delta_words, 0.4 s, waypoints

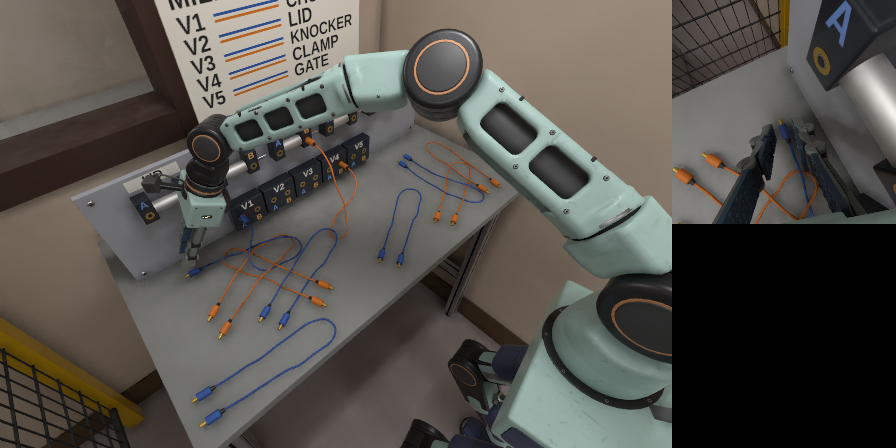R -331 542 445, -45 89 -10, -44 -12 89, 25. Camera 1420, -3 72 69, 100 4 0

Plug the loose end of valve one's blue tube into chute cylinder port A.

R right 1 down 51 away 2 tipnear 1 ccw 1 tipleft 2
